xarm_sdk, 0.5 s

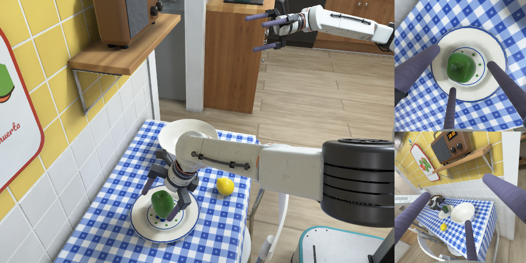R 589 -331 409, 82 57 -7, 55 -73 40, 116. L 771 208 75, 41 -2 -91, -36 -92 -14, 106. Camera 550 727 772, 18 -76 -62, -97 -24 1
right.set_servo_cartesian([589.1, -331.2, 408.8, 100.1, -66.0, 115.8])
right.set_gripper_position(850)
left.set_servo_cartesian([770.8, 207.8, 74.8, -171.3, -22.6, -24.7])
left.set_gripper_position(777)

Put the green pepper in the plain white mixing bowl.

right.set_servo_cartesian([588.1, -331.3, 409.1, 100.0, -66.0, 116.0])
left.set_servo_cartesian([780.9, 207.8, 50.9, -171.4, -23.0, -24.7])
left.set_gripper_position(506)
